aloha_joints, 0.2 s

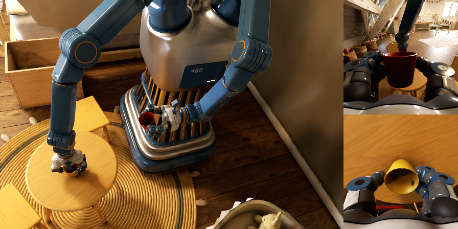R joints 69 91 13 51 -46 27 -121, 281 -543 371, 0 0 -100, 0 100 0, 47, tips 0 -37 116, 15 33 117, -16 33 117. L joints -19 109 -5 85 -67 -81 78, 290 -243 597, 0 -100 3, -100 0 0, 47, tips 0 34 115, 16 -38 117, -15 -33 117. Torso joints 55. Camera 828 -483 1417, -53 32 -79, 33 93 15
[-0.325, 1.904, -0.084, 1.479, -1.178, -1.405, 1.368, 0.41, 0.000, 0.034, 0.115, 0.016, -0.038, 0.117, -0.015, -0.033, 0.117, 1.201, 1.592, 0.226, 0.881, -0.811, 0.469, -2.112, 0.41, 0.000, -0.037, 0.116, 0.015, 0.033, 0.117, -0.016, 0.033, 0.117, 0.055]

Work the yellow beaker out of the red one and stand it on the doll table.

[-0.326, 1.905, -0.084, 1.477, -1.177, -1.404, 1.369, 0.28, 0.000, 0.019, 0.109, 0.016, -0.020, 0.111, -0.015, -0.021, 0.114, 1.202, 1.599, 0.231, 0.870, -0.809, 0.476, -2.118, 0.43, 0.000, -0.039, 0.116, 0.015, 0.035, 0.117, -0.016, 0.035, 0.117, 0.055]
